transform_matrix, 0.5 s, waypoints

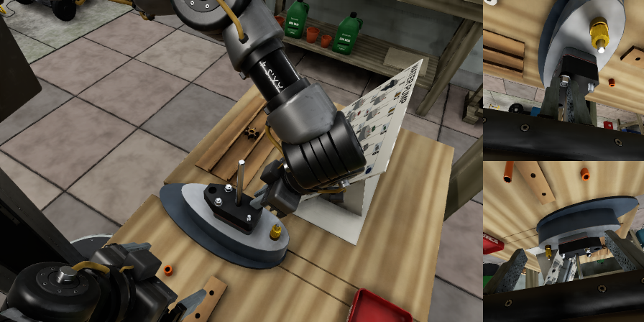R 466 -7 992, 17 56 -81, -96 29 0, 110. L 551 199 948, -47 3 -88, -6 -100 0, 12. Base. Camera 602 -128 1468, -18 61 -77, 94 34 5
right matrix: -0.235 -0.956 0.174 0.466 -0.773 0.293 0.562 -0.007 -0.589 -0.002 -0.808 0.992; gripper: 0.110
left matrix: 0.880 -0.057 -0.472 0.551 -0.049 -0.998 0.029 0.199 -0.473 -0.003 -0.881 0.948; gripper: 0.012
base: 0.000 0.000 0.000

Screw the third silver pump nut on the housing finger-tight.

right matrix: -0.236 -0.956 0.174 0.466 -0.773 0.293 0.563 -0.007 -0.589 -0.002 -0.808 0.992
left matrix: 0.787 -0.452 -0.420 0.552 -0.398 -0.892 0.214 0.200 -0.472 -0.001 -0.882 0.948; gripper: 0.000
